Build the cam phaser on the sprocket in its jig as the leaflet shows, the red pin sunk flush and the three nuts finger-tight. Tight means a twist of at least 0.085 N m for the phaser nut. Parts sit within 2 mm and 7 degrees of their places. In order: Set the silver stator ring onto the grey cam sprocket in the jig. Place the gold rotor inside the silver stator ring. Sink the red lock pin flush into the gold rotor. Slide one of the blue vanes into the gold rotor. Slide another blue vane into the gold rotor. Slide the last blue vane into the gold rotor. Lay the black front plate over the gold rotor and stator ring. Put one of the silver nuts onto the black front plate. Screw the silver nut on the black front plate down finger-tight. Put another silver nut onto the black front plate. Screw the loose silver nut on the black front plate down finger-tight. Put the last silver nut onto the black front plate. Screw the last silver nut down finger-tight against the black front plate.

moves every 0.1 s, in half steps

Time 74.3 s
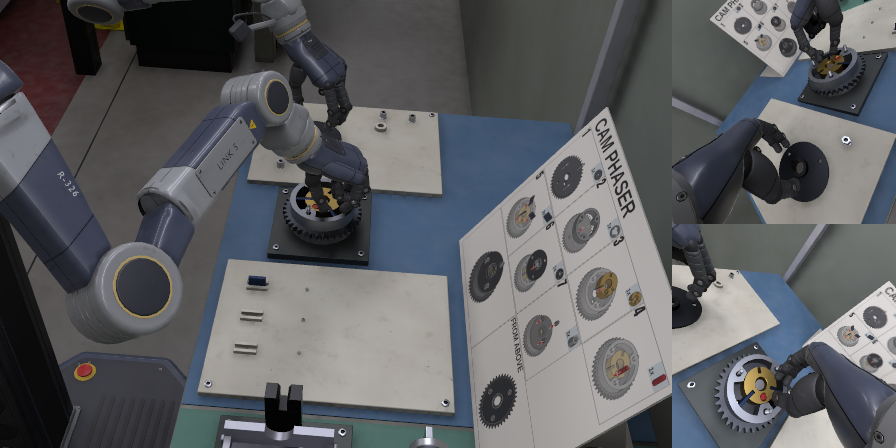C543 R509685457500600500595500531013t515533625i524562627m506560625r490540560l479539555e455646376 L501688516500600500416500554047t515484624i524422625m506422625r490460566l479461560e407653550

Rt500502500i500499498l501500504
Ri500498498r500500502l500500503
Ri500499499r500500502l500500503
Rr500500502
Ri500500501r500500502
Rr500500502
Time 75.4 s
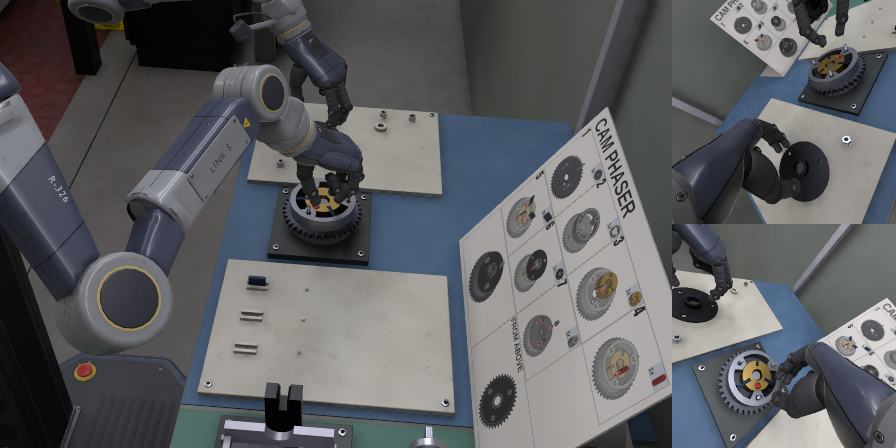C543 R505678453500600500587500549016t515531625i524562626m506563625r490540566l479539560e454643370 L501689516500600500416500554047t515484624i524422625m506422625r490460566l479461560e407653550

R447496443500436500500e453470411
R445504441500430500500e452458412
R445506444502428501500
R445508444502428501500
R445508444502430501500
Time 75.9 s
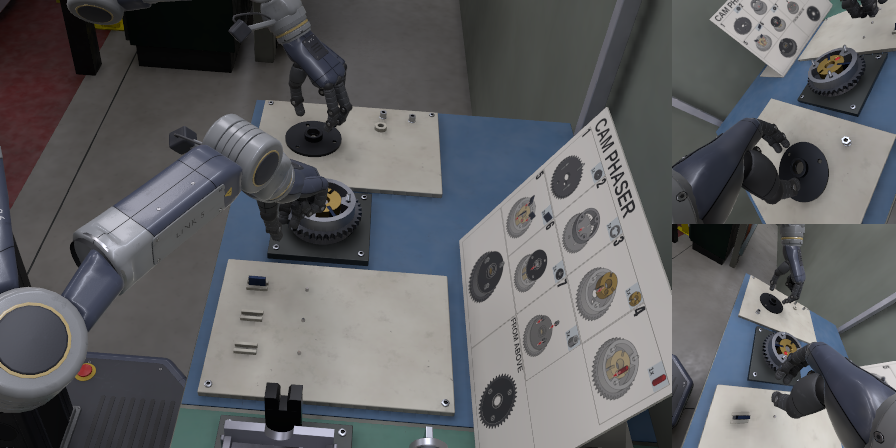C543 R490680437501600500538500592017t515531625i524562626m506563625r490540566l479539560e442632348 L501688516500600500416500554047t515484624i524422625m506422625r490460566l479461560e407653550

R450516448500438500500
R461528460500450500500
R474536475500466503500
R488538489500484503500
R497528497
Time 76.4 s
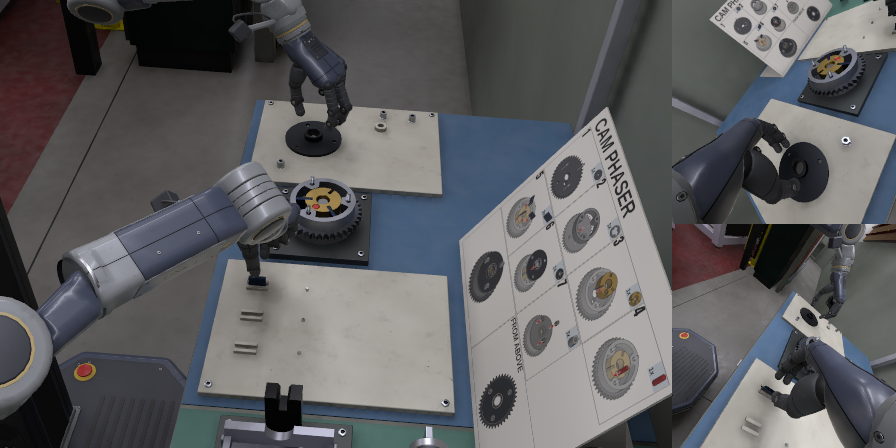C543 R483688429500600501506499600017t515531625i524562626m506563625r490540566l479539560e436630343 L501688516500600500416500554047t515484624i524422625m506422625r490460566l479461560e407653550

hold
R497502500
hold
hold
R499510502
